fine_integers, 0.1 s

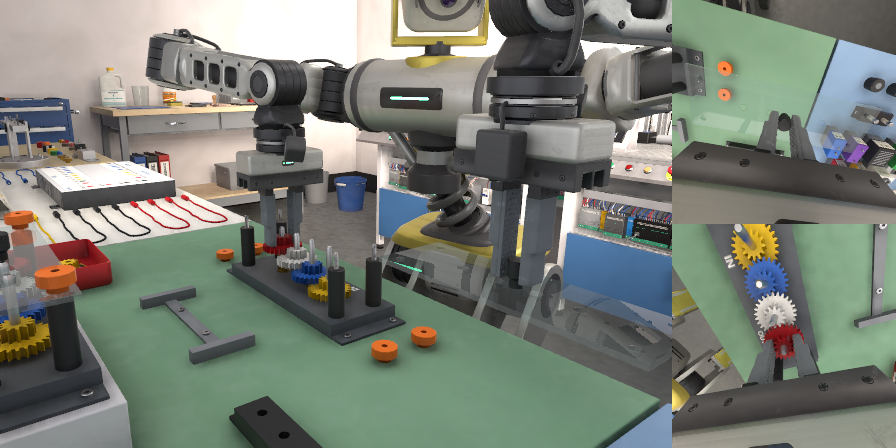R 337 -50 72, 0 0 -100, 97 -25 0, 26. L 407 331 136, 0 0 -100, 19 98 0, 17. Base. Camera 817 516 285, -70 -67 -26, -69 72 0
33736,-4995,7177,24786,19289,-37,2579,40742,33115,13585,2923,31263,-68,1687,0,0,0

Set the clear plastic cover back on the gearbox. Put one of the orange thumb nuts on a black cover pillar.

33733,-4998,7177,24787,19286,-40,3779,40759,33107,13647,2910,31260,-70,8,-1,12,-1
